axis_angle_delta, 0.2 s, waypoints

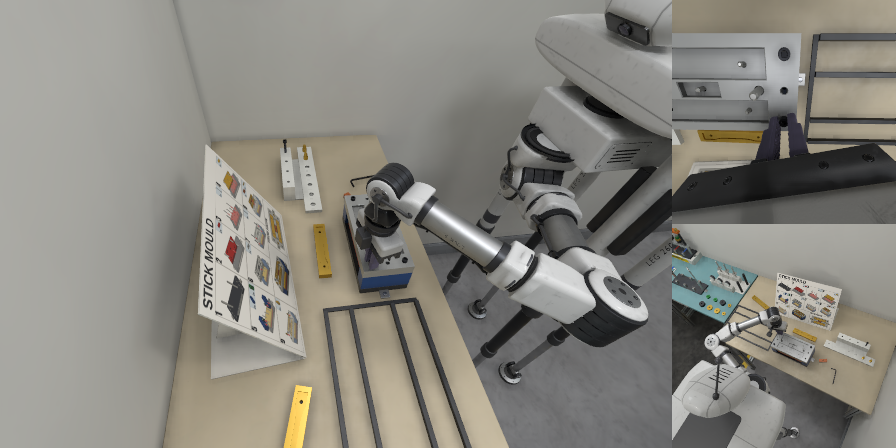R 628 93 972, 0 -2 -100, -21 98 -2, 12. Base. Camera 813 497 1564, -16 -65 -74, -98 18 5

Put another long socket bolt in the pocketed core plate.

position: -0.1 -0.1 -0.3; rotation: 0.00 0.00 -1.00 30.5; gripper: 2.7
base: 0.0 0.0 0.0
